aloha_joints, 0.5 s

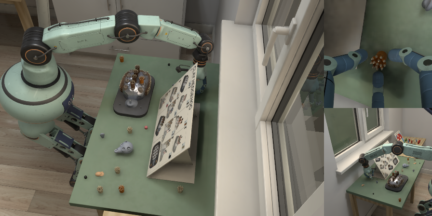R joints -14 62 44 -17 74 -52, 616 103 34, -9 -26 -96, 30 91 -28, 36, tips 0 -26 147, 22 13 147, -23 13 147. Torso joints 205. Base. Camera 583 -963 1210, -7 62 -78, 99 13 2
[-0.246, 1.087, 0.760, -0.291, 1.286, -0.904, 0.25, 0.000, -0.026, 0.147, 0.022, 0.013, 0.147, -0.023, 0.013, 0.147, 0.205, 0.000, 0.000, 0.000]

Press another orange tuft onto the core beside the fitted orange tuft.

[-0.245, 1.125, 0.733, -0.292, 1.273, -0.902, 0.20, 0.000, -0.020, 0.146, 0.018, 0.011, 0.146, -0.018, 0.010, 0.146, 0.205, 0.000, 0.000, 0.000]
